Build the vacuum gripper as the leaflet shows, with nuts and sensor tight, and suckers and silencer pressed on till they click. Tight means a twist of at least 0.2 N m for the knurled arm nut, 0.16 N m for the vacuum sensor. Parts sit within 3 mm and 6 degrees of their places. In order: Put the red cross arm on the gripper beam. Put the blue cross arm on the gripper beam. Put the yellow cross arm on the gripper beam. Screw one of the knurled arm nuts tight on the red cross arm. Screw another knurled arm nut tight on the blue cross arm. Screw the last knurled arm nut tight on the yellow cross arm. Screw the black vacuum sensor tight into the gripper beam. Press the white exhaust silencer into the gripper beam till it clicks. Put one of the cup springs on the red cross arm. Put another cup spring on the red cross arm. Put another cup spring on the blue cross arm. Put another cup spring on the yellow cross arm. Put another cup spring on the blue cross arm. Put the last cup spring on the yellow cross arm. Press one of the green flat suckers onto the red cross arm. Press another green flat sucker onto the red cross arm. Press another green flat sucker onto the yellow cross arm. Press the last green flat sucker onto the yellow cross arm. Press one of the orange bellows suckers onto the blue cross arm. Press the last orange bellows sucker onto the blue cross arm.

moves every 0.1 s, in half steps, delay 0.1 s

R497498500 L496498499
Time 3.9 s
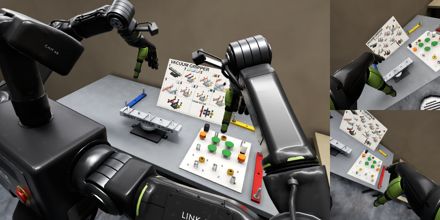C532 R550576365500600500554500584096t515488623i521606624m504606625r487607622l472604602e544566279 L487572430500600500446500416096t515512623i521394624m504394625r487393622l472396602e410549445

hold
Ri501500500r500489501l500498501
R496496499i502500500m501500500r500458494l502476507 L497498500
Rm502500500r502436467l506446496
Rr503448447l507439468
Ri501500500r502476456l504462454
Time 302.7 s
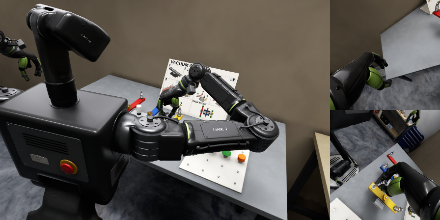C532 R511619430500600500402500521010t516535623i523558625m507561625r490543556l478542551e573590367 L359599466500600500475500403042t515481624i523424625m506424625r490460566l479461559e310585389

R503508494
R503510494t499507498
R502510496
R501508499
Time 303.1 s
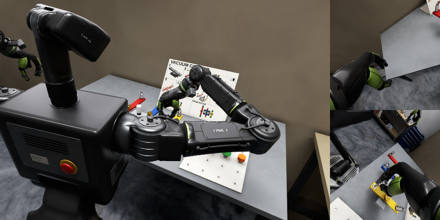C532 R511622429500600500402500521010t515535623i523558625m507561625r490543556l478542551e574591366 L359599466500600500475500403042t515481624i523424625m506424625r490460566l479461559e310585389

R500508500
R500508500
R501508499
R501508499
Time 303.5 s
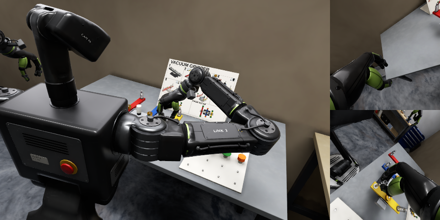C532 R511623429500600500402500521010t515535624i523558625m507561625r490543556l478542551e574592366 L359599466500600500475500403042t515481624i523424625m506424625r490460566l479461559e310585389

R501506499
hold
hold
R500518497
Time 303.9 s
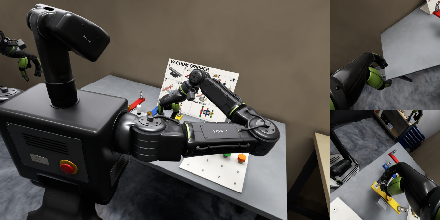C532 R511624429500600500402500521010t515535624i523558625m507561625r490543556l478542551e574592365 L359599466500600500475500403042t515481624i523424625m506424625r490460566l479461559e310585389

R499536499t500510497i499496498m499493497
R500542500t500511497m499492497
R501538499t501508498i500497499m500494498
R500522497t500502499i500500501m500498499
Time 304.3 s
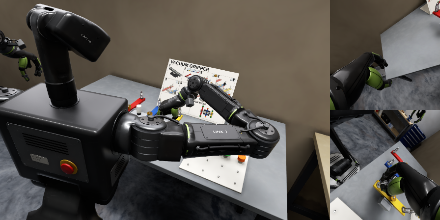C532 R511633429500600500402500521008t515536624i523557624m506561625r490543556l478542551e574594364 L359599466500600500475500403042t515481624i523424625m506424625r490460566l479461559e310585389

Rt500498500i500502501m501501500
Rt500496500i500504501m500503500
Rt500495500i500506500m500505500
Rt500494500i500508500m500506500r500498504l500498504
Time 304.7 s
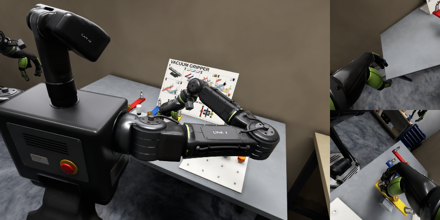C532 R511634429500600500402500521016t515532624i523561625m506564625r490543556l478542551e574594364 L359599466500600500475500403042t515481624i523424625m506424625r490460566l479461559e310585389

Rm500503500r500499503l500499503
Rr500498507l501498506
Rt500496500i500503500m500502500r500499504l501499503
Rr500500504l500500502
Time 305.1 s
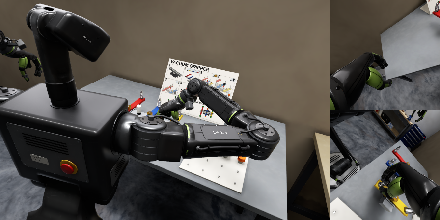C532 R511634429500600500402500521025t515527624i523567625m506567625r490541562l479539556e574594364 L359599466500600500475500403042t515481624i523424625m506424625r490460566l479461559e310585389

R501494499r500500502l500500502
R501470499r500500502l501499502
R504446499i500502500m500501500r500500502l501499503
R514442498500506500500r500500502
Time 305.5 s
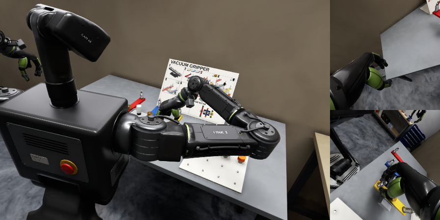C532 R511628429500600501402500521030t514524624i523569625m506569625r490541565l479539558e574593365 L359599466500600500475500403042t515481624i523424625m506424625r490460566l479461559e310585389

R528452499500514500500t501497500i500503500m500503500r500499501
R548474497500524500500r500499501
R561498496500532500500t500495500i500504500m500504500
R570518496500538500500
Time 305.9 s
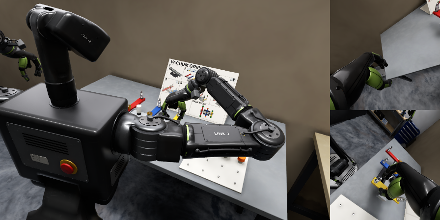C532 R520622428500600501407500537036t515521624i523572625m506573625r490540566l479539560e574591357 L359599466500600500475500403042t515481624i523424625m506424625r490460566l479461559e310585389

R571528495500538500500t500496500i500504500m500503500
R568534495499538499500
R564536496499538499500t500497500i500503500m500503500
R565538497500538500500
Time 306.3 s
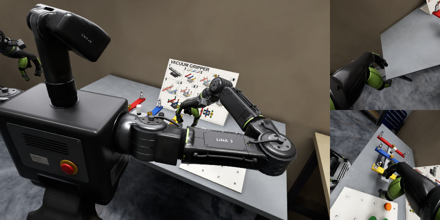C532 R535629427500600500421500562044t515518624i523576625m506576625r490540566l479539560e574589344 L359599465500600500475500403042t515481624i523424625m506424625r490460566l479461559e310585389

R567540496501538499500t500497500i500502500m500503500
R570544496501538499500
R570546496500538500500t500497500i500503500m500503500
R567544496500538500500
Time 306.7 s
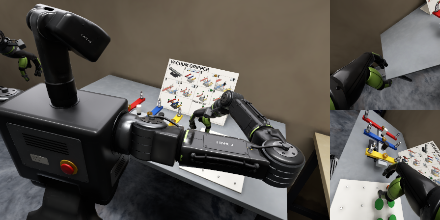C532 R550639427500600500442500582049t515515624i523579625m507579625r490540566l479539560e572587335 L359599465500600500475500403042t515481624i523424625m506424625r490460566l479461559e310585389

R564542496501538499500t500497500i500503500m500503500
R555538498501536499500
R545534499500532500500
R535534500499520499500
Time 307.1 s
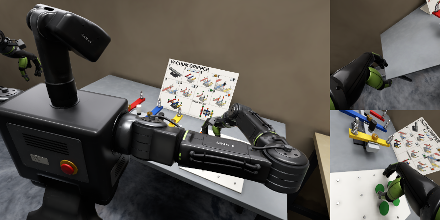C532 R562647426500600500466500594054t515512624i523581625m507582625r490540566l479539560e571586331 L359599465500600500475500403042t515481624i523424625m506424625r490460566l479461559e310585389

R524532500
R511520501
hold
hold
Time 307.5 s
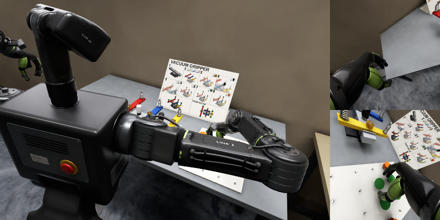C532 R565652426501600500469500595055t515512624i523581625m507582625r490540566l479539560e571586332 L359599465500600500475500403042t515481624i523424625m506424625r490460566l479461559e310585389

hold
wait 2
R497498503
hold
hold
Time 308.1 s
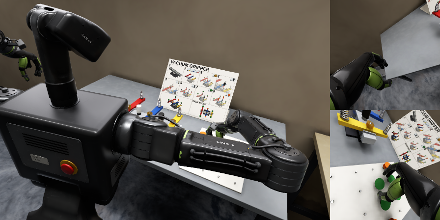C532 R565652426501600500469500595055t515512624i523581625m507582625r490540566l479539560e571586332 L359599465500600500475500403042t515481624i523424625m506424625r490460566l479461559e310585389

hold
R500512503
R500524503
R500526503
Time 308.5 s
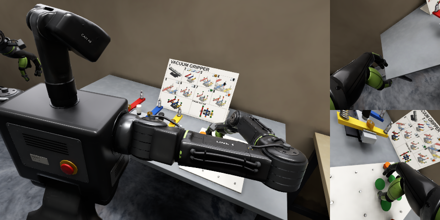C532 R565655427501600500469500595055t515512624i523581625m507582625r490540566l479539560e571587333 L359599465500600500475500403042t515481624i523424625m506424625r490460566l479461559e310585389

R501522501
R500514500
R500506500
hold
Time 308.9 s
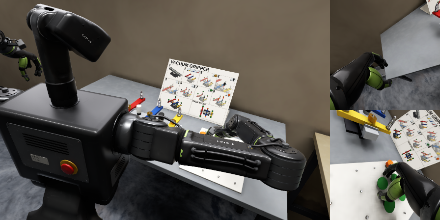C532 R565658427501600500469500595055t515512624i523581625m507582625r490540566l479539560e572587334 L359599465500600500475500403042t515481624i523424625m506424625r490460566l479461559e310585389

hold
Rt500504500i500496500m500496500
Rt501505500i500498500m500498500r500500499l500500499
Rt500503500i500497500m500497500r499500500l500501500
Rt500504500r500500499l500500499
Ri500496500m500496500r500500501l500500501
Rt500504500i500495500m500495500
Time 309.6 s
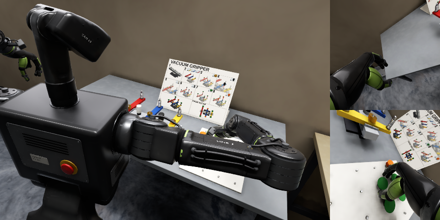C532 R565658427501600500469500595045t515518624i523577625m507578625r490540566l479539559e572587334 L359599465500600500475500403042t515481624i523424625m506424625r490460566l479461559e310585389

Rm500495500
Rt500503500i500496500m500495500
Rt500503500i500496500m500495500
Rt500498500i500496500m500495500
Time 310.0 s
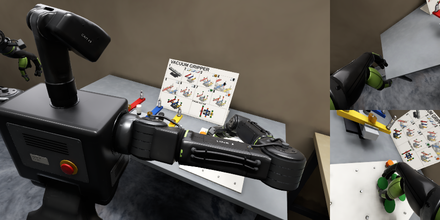C532 R565658427501600500469500595038t515520624i523573625m506572625r490540567l479539560e572587334 L359599465500600500475500403042t515481624i523424625m506424625r490460566l479461559e310585389

Rt500501500i500501500m500499500r500500499
R499490499t500504500i500501500r500500498l500500498
R497476500t500506500i500499500r500500497
R490458509i500498500m500499500r500500497l501500497
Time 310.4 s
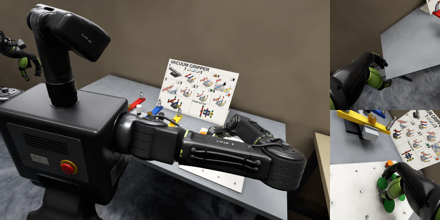C532 R565656427501600500469500595038t515520624i524573625m507572626r490540565l478539559e572587333 L359599465500600500475500403042t515481624i523424625m506424625r490460566l479461559e310585389

R479442519m500497499r500500497l501501498
R459432535500496500500r500501498
R444428548500492500500l500501499
R435430556500490500500
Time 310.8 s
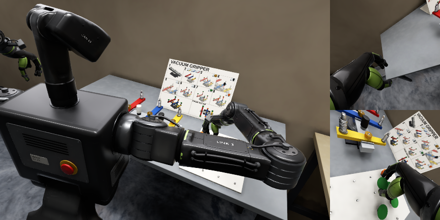C532 R557642434501600500466500594037t515520624i524572625m507571625r490541562l479540556e573588338 L359599465500600500475500403042t515481624i523424625m506424625r490460566l479461559e310585389

R432432559500490500500e511514568 Le501500499
R432434559500490500500e510510577
R431432560501492501500e506500584
R429440559499492501500e498502593
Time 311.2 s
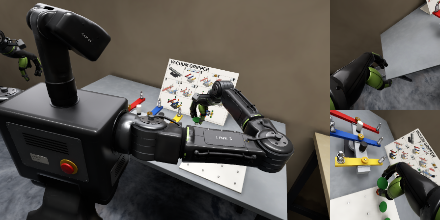C532 R542628447501600500459500591037t515520624i524572625m507571625r490541562l479540556e574591354 L359599466500600500475500403042t515481624i523424625m506424625r490460566l479461559e310585389

R428444563500490500500e494496597
R425456566500490500500e485494603
R422462568500490500500 Le500492494
R417474570501490501500
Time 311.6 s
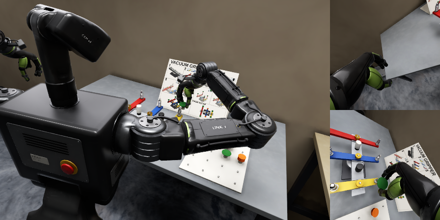C532 R526618461501600499453501588037t515520624i524572625m507571625r490541562l479540556e571589376 L359599466500600500475500403042t515481624i523424625m506424625r490460566l479461559e310585389

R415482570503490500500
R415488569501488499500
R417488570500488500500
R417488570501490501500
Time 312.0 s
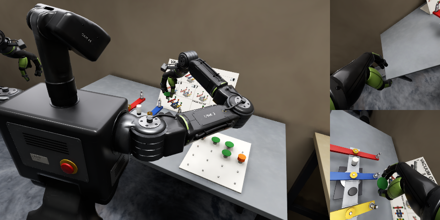C532 R507615477501600499445501584037t515520624i524572625m507571625r490541562l479540556e562588398 L359599466500600500475500403042t515481624i523424625m506424625r490460566l479461559e310584389

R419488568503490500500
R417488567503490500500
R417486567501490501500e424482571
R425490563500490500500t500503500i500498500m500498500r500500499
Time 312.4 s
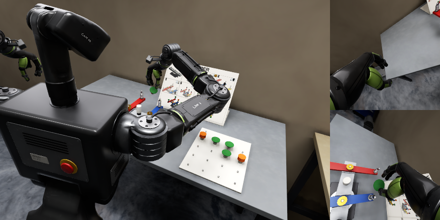C532 R489613492500600499439501579032t515523624i524571625m507569625r490541562l479540556e546586415 L359599466500600500475500403042t515481624i523424625m506424625r490460566l479461559e310584388

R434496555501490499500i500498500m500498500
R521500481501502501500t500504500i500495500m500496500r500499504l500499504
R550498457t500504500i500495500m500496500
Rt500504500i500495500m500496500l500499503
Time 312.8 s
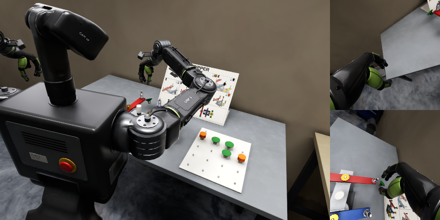C532 R487612494500600499439501579025t515527624i524566625m506566625r490540565l479539559e545586417 L359600466501600500475500403042t515481624i523424625m506424625r490460566l479461559e310584389

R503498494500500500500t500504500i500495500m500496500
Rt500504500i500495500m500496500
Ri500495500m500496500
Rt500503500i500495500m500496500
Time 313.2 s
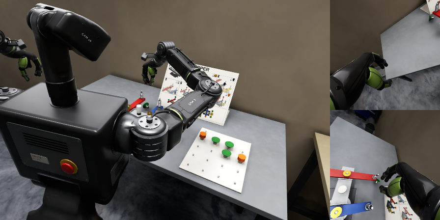C532 R487613494500600499438501579015t515531624i524561625m506561625r490540566l479539560e544586417 L359600466500600500475500403042t515481624i523424625m506424625r490460566l479461559e310584388

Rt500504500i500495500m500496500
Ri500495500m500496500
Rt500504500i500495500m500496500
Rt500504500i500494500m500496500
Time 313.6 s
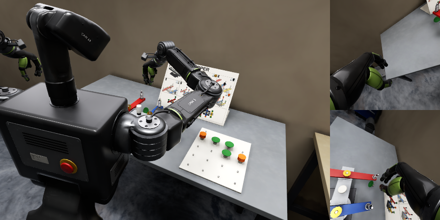C532 R487612494500600499438501579005t515535624i524555626m506556625r490540566l479539560e544586417 L359599466500600500475500403042t515481624i523424625m506424625r490460566l479461559e310584388

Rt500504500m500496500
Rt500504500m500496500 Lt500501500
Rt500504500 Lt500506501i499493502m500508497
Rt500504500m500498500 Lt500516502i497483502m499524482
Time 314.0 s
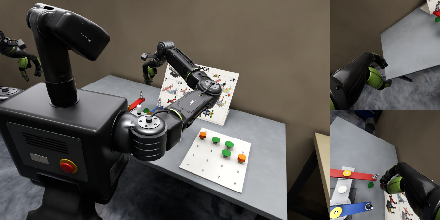C532 R487612494500600499438501579000t515539624i524551626m506551625r490540566l479539560e544586417 L359599466500600500475500403043t515483625i523423626m506426625r490460566l479461559e310584388

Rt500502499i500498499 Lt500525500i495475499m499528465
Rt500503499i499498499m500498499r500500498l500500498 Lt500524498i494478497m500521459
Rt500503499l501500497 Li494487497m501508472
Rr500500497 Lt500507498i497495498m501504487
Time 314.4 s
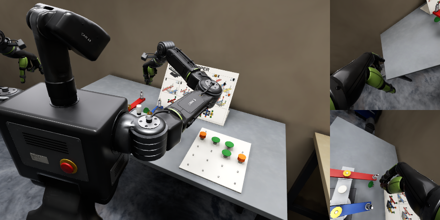C532 R487612494500600499438501579000t515540624i523550625m507551625r490540564l479539558e544586417 L359599466500600500475500403069t515509624i517395624m506455582r490460566l479461559e310584388

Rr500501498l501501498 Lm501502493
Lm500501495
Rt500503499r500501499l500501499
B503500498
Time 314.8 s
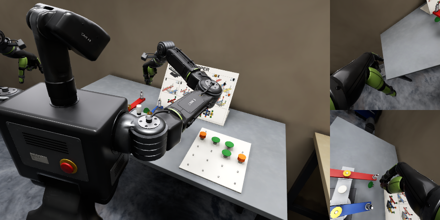C532 R487612494500600499438501579000t515541624i523550625m507550625r490541562l479540556e544586417 L359599466500600500475500403071t515512623i515394624m506457575r490460566l479461559e310584388

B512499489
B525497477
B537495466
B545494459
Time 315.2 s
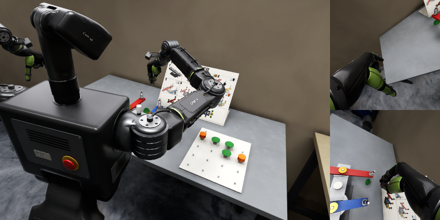C532 R498611498501600500443500582000t515541624i523551625m507551625r490541562l479540556e551586419 L368599478501600501469501405071t515512623i515394624m506457575r490460566l479461559e316584406

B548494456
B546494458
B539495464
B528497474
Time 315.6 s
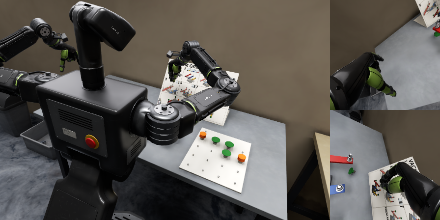C532 R524613510500600499454501589000t515541624i523551625m507551625r490541562l479540556e566586423 L393600506500600499457499410071t515512623i515394624m506457575r490460566l479461559e330584438

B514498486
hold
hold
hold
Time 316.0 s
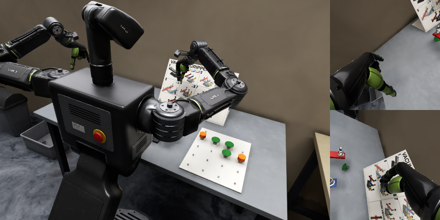C532 R528612509500600500456500590000t515541624i523551625m507551625r490541562l479540556e569585423 L397599509500600500455500411071t515512623i515394624m506457575r490460566l479461559e333584443

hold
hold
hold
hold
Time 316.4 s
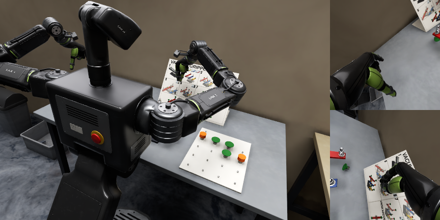C532 R529613511500600499456501590000t515541624i523551625m507551625r490541562l479540556e568586423 L397600510500600500455500411071t515512623i515394624m506457575r490460566l479461559e334584444

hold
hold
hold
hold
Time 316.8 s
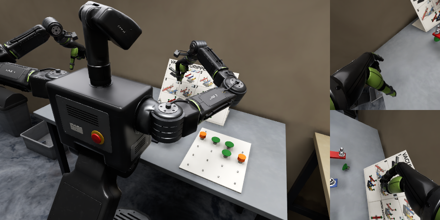C532 R529612510500600499456501590000t515541624i523551625m507551625r490541562l479540556e569586423 L397599509500600500455500411071t515512623i515394624m506457575r490460566l479461559e333584444

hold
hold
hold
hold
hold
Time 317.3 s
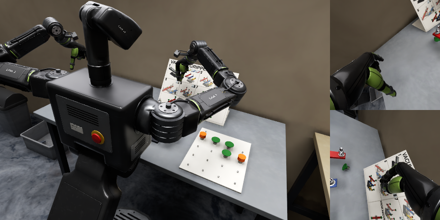C532 R529612510500600499456501590000t515541624i523551625m507551625r490541562l479540556e569586423 L397599509500600500455500411071t515512623i515394624m506457575r490460566l479461559e333584444

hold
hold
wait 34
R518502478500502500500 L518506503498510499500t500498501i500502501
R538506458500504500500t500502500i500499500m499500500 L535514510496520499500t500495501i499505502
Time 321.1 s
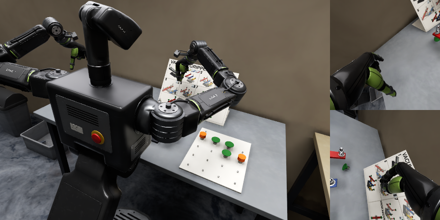C532 R530613509500600499457501590000t515541624i523551625m507551625r490541562l479540556e570586422 L398600510501600499453500412071t515512623i515394624m506457575r490460566l479461559e334584445

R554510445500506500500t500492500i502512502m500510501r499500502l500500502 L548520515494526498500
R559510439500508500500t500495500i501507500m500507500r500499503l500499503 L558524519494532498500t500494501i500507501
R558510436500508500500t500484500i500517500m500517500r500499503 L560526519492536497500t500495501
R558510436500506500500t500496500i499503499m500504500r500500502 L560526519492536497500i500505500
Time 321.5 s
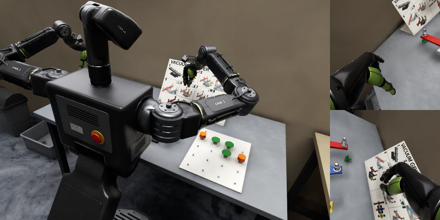C532 R542615497500600500462500592011t515534624i524560626m506560625r490540565l479539558e578589408 L410606514501600493434496425060t515505624i515403626m506457575r490460566l479461559e338585456

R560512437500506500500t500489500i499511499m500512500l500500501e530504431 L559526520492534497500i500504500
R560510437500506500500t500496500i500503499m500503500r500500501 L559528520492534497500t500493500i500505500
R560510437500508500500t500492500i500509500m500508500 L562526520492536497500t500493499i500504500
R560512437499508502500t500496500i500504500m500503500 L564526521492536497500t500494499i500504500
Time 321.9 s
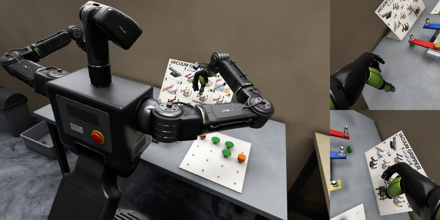C532 R554618483501600500466500594029t515525624i524569625m506569625r490540566l478539559e584591392 L423612519501599487416493446050t515498625i515408625m506457575r490460566l479461559e346588470

R560512437499506502500t500495500i500505500m500505500 L562526520492536497500t500494499i500505500
R560512437500506500500t500495500i500504500m500504500 L562526520494534498500t500492500
R558512436500508500500 L560526519494534498500t500496500i500504500
R558512436500508500500t500496500i500504500m500503500 L560526519492536497500t500496500i500510500
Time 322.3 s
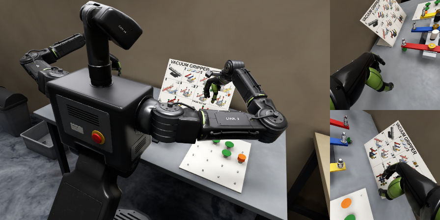C532 R567621470500600500472500596040t515519624i524574625m506575625r490540566l478539559e587592376 L437618524498598481405492470040t515491625i515413625m506457575r490460566l479461559e359593483

R558512436500506500500 L560526519492536497500t500497500i500505500
R558512436498506499500t500497500i500503500m500503500 L560528519492534497500t500491500i500509500
R558510436500508500500 L560528516492534497500t500491500i500505500e577512541
R559508439500508500500t500497500i500502500m500503500 L559528513492536497500t500490500i500505500e582510537
